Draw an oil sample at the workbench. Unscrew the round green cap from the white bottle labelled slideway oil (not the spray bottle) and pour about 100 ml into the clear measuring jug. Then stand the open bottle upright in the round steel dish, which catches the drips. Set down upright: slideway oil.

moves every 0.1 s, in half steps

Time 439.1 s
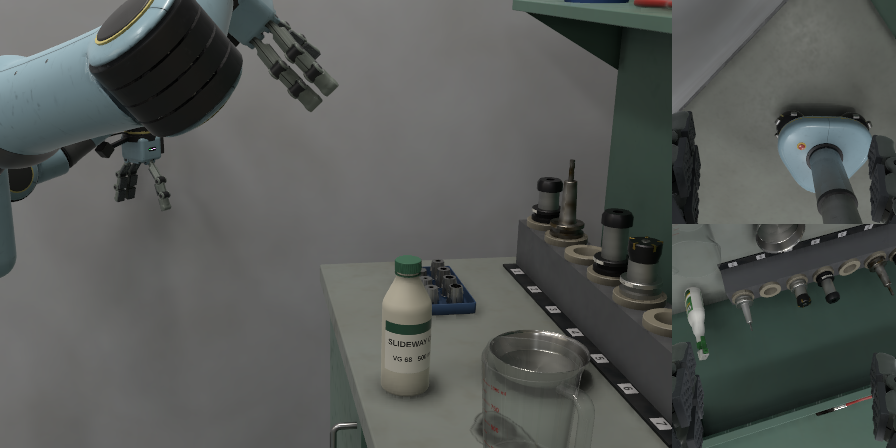C517 R494531502570566526489474596104e466517413 L401615661500600500579500438104e354584601

hold
R498502502
R497508509501498504500
R493520521504494510500
R490536538507488515500
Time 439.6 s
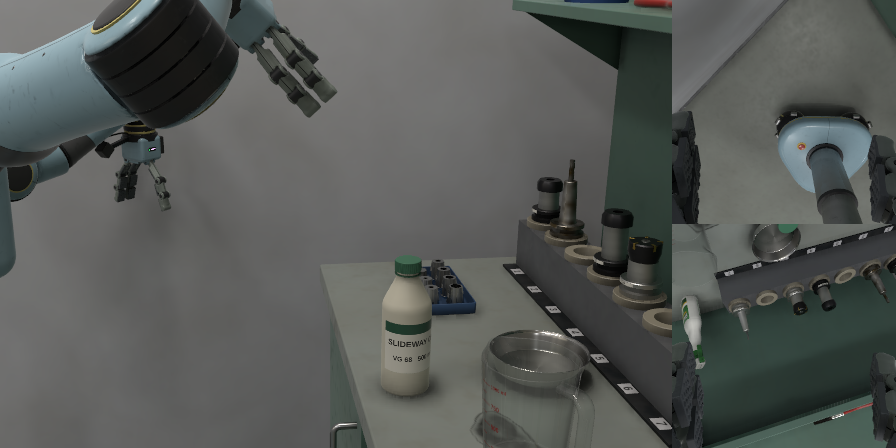C517 R493534505567569528488472595104e465515413 L401615661500600500579500438104e354584601

R484552553510484523500
R476566567515482530500
R464576575518480538500e530530523
R453586583522480545500e524530522
R443590584524482551500e524532520
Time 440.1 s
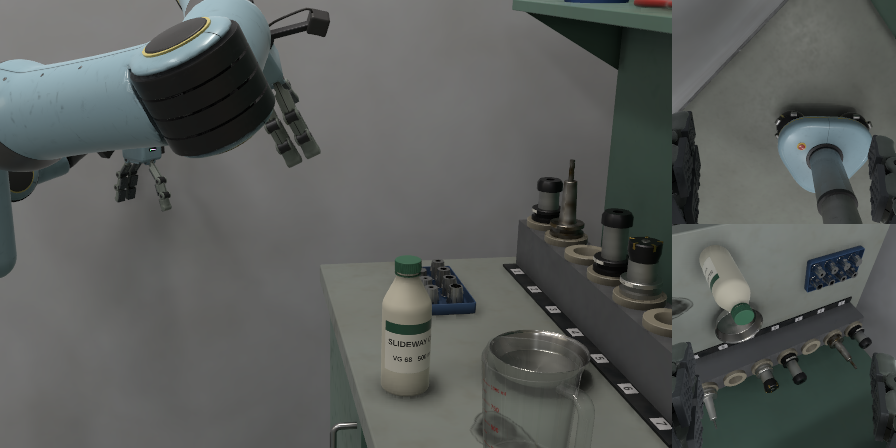C517 R485553523537580547485455588104e472522418 L401615661500600500579500438104e354584601

R431592586528484558500e524550520
R424590581531490566500e524558520
R419586576534496571500e519566517
R422578569535504575500e512570512
R429570560535512577500e502574502
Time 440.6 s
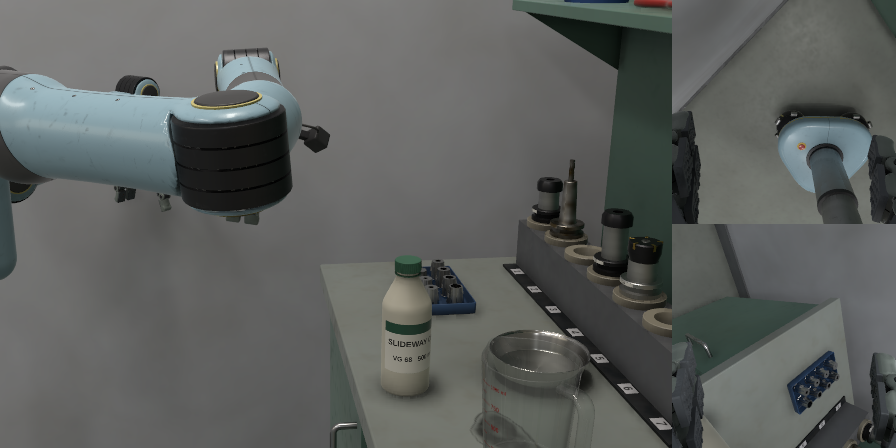C517 R468573540493574567512434574104e477537423 L401616661500600500579500438104e354584601

R443562550535522579500e496574499
R460558539533530580500e484572488
R478558526529538576500
R498560511524544573500
R513564496521550569500
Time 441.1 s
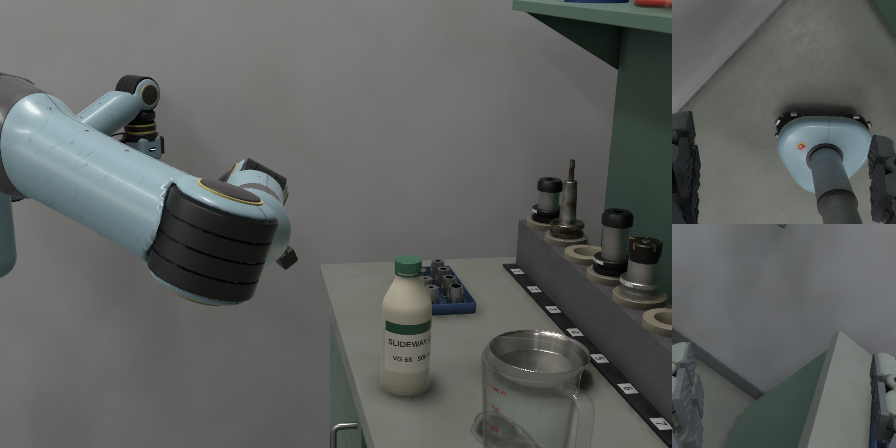C517 R459590549476537590576450541104e472555420 L401615661500600500579500438104e354584601

R529570479516554562500
R537574466513556555500
R541578453508556547500
R541580441505554542500
R538576433501550534500
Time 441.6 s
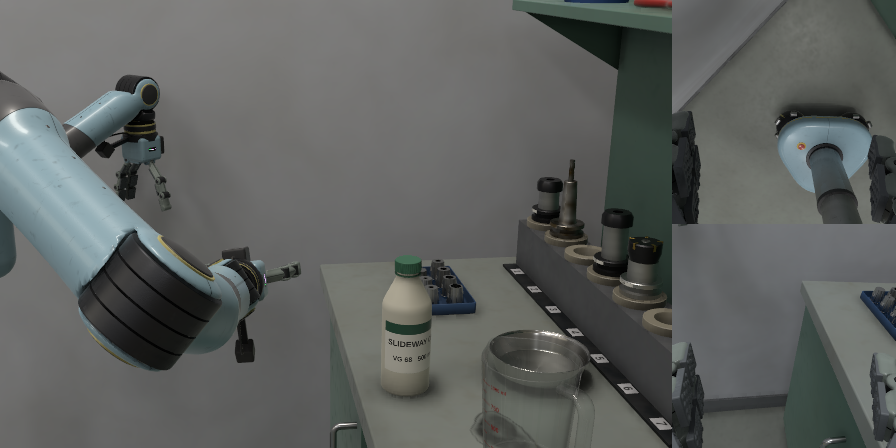C517 R469610538509525596599489494104e460565410 L401615661500600500579500438104e354584601

R532568432499546529500
R526560435498540523500
R521550442497532517500
R515538455496524511500
R509524470497514507500
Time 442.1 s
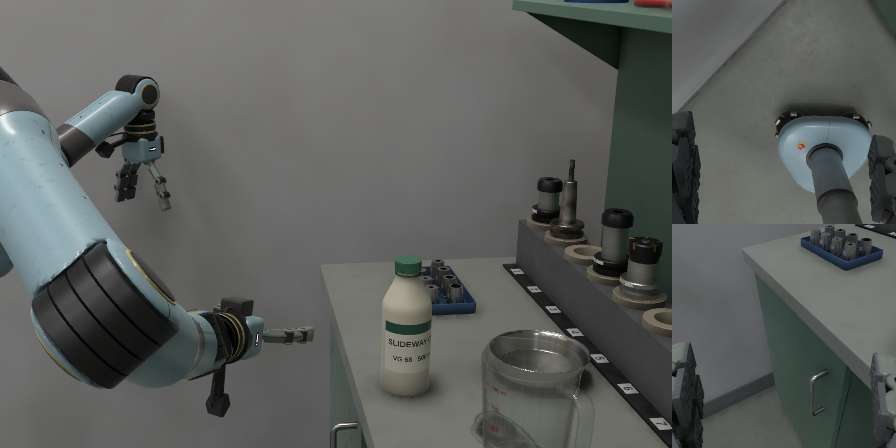C517 R475623524532530590594504465104e452566404 L401615661500600500579500438104e354584601

R504510485498506502500
hold
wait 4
R498498500
hold
hold
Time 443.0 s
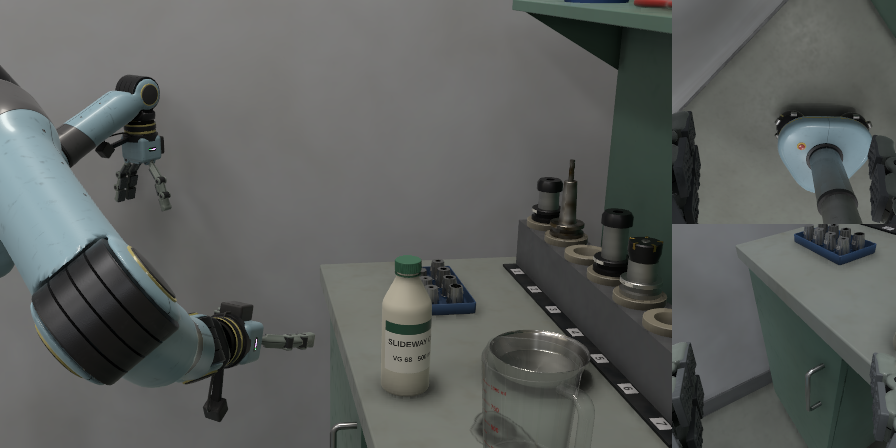C517 R475623523533531589593505464104e453565404 L401615661500600500579500438104e354584601

R500500500500502500500
R508498499500506502500
R518498497498510502500
R531496493496518503500
R543496491494526503500
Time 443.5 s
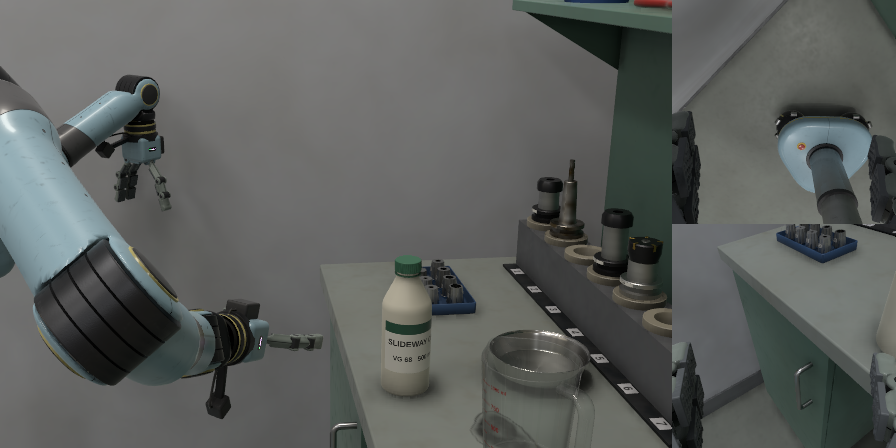C517 R480623523541532585589506455104e453565404 L401615661500600500579500438104e354584601

R551494490491532506500
R555492489489534506500
R557490489487534508500
R559490488487536508500
R559488488487536508500
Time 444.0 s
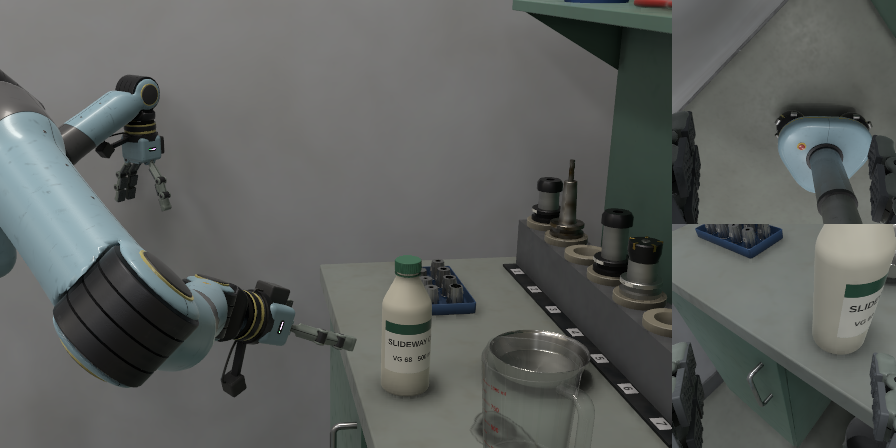C517 R494621520561544566572505431104e456567407 L401615661500600500579500438104e354584601

R557486489485534508500
R551484490485530508500
R545486493487526510500
R534490495489520508500
R521494495493514505500
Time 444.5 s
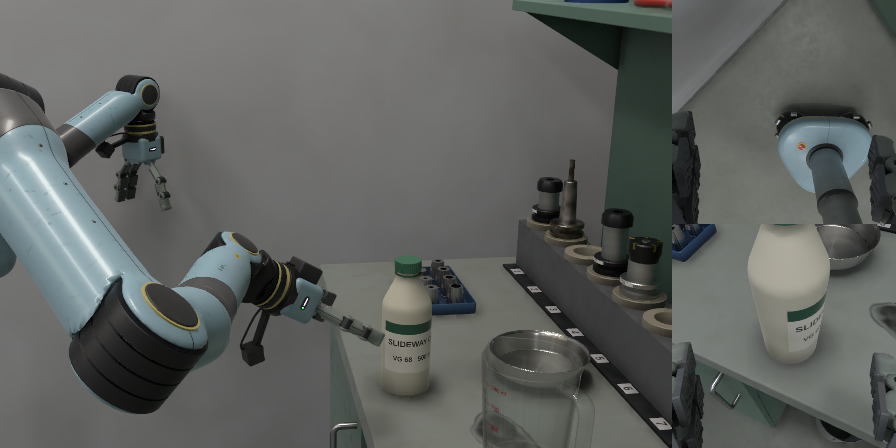C517 R505618519569554547556501417104e456577413 L401615661500600500579500438104e354584601

R510496496
hold
hold
R500498500500500500500
hold
hold
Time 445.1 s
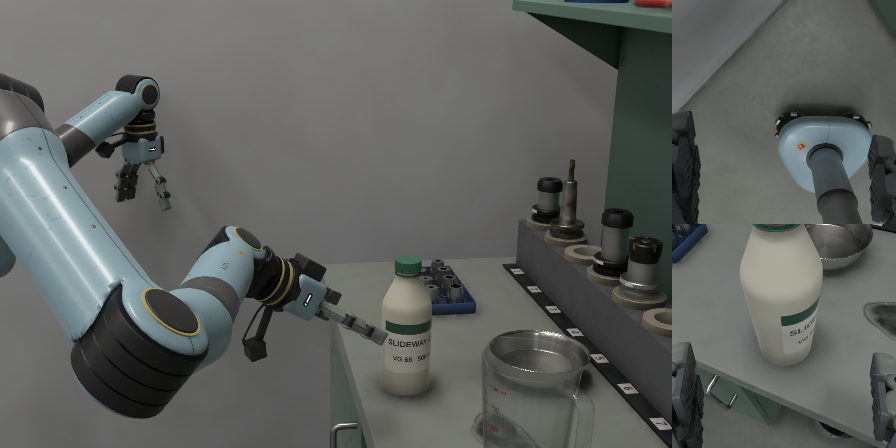C517 R506618518570556544553500415104e456579415 L401615661500600500579500438104e354584601

R507506505
R520510513
R540518522
R552522532
R554524536
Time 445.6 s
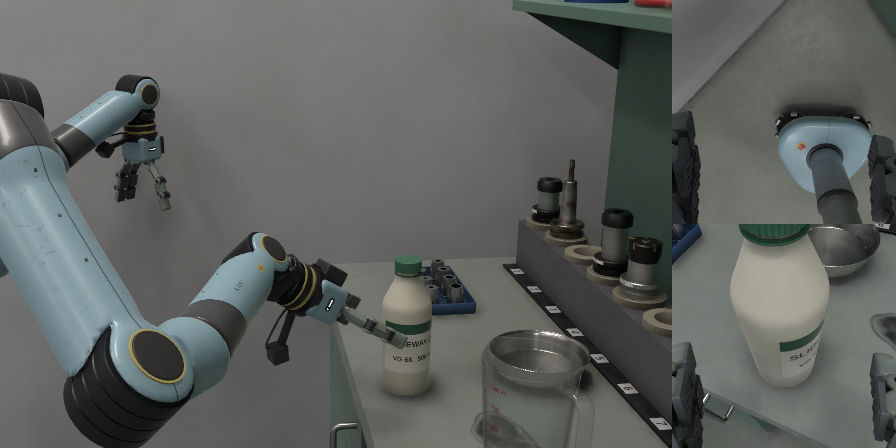C517 R515622524570556544553500415104e451591421 L401615661500600500579500438104e354584601

R550520536
R548514531
R545512527
R538508522
R529506518
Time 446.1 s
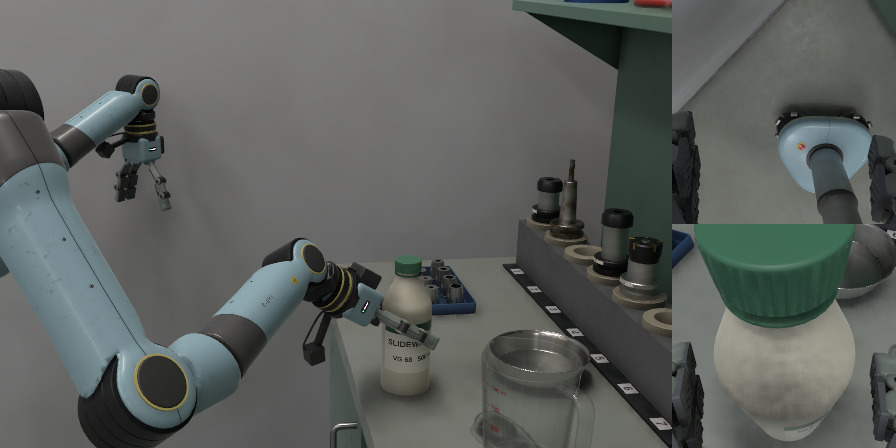C517 R526626531570556544553500415104e449602435 L401615661500600500579500438104e354584601

R515502508
R504500501
hold
R500498500500500500460
R500500500500500500460
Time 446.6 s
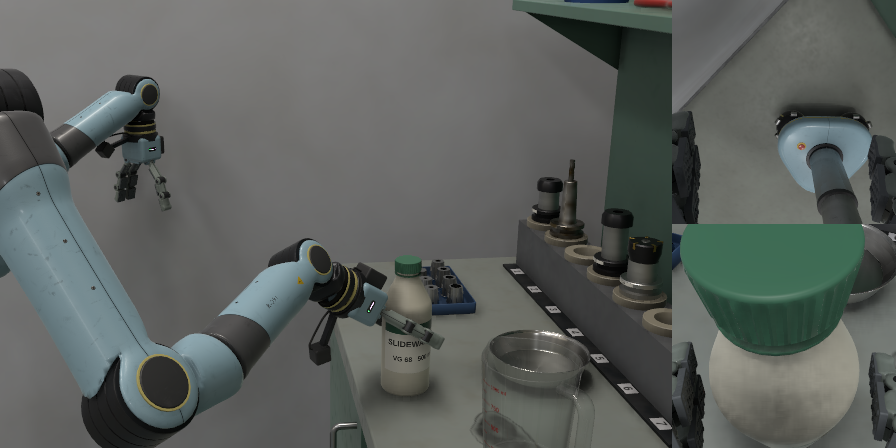C517 R527626532570556544553500415099e449603437 L401615661500600500579500438104e354584601

R500500500500500500460
R500500498500500500460
R500498498500500500460
R498498500500500500490
R498498500500500500490
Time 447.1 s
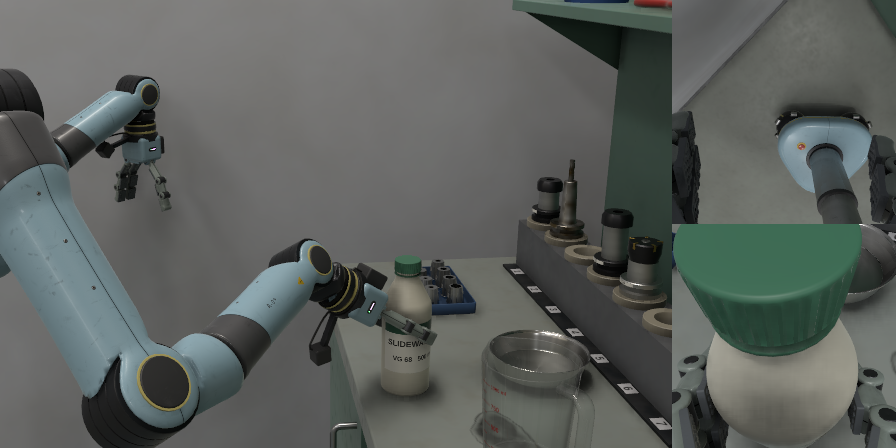C517 R527626532570556544553500415069e449603437 L401615661500600500579500438104e354584601

R498498500500500500490
hold
hold
hold
hold
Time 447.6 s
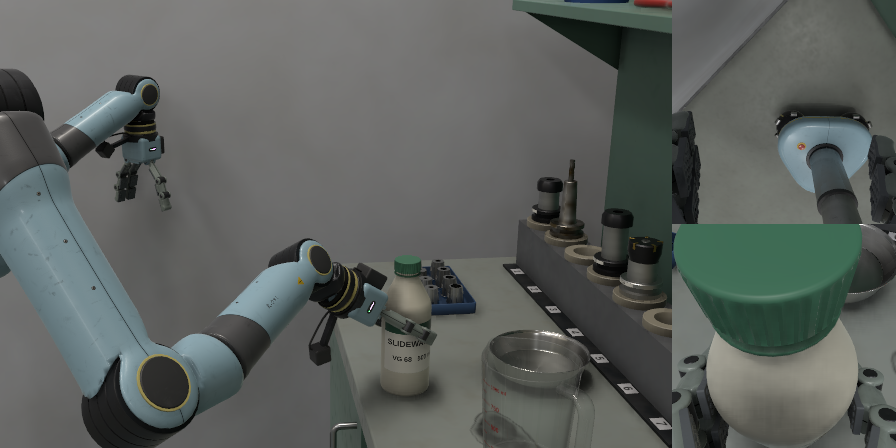C517 R527626532570556544553500415069e449603437 L401615661500600500579500438104e354584601

R500482498 L505500495499504496500
R498466500 L513504492501508492500
R494446511500496500500 L522510486502512486500
R484438527500490500500 L529516481501516482500
R468450554498478500500 L539518476500522476500
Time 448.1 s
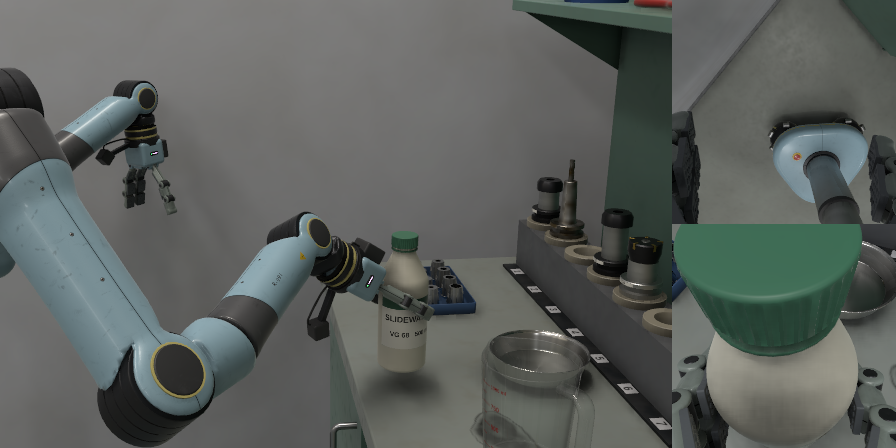C517 R525616535568557547557500418069e453600437 L406618658510599500572493431104e354587599

R452470579498468502500 L542518471502524473500
R444486594498462502500 L542518469501526471500
R443490596500460502500 L542516469501526471500
R441494597500458502500 L540516471503524469500
R440496595500458502500 L538514472503524469500
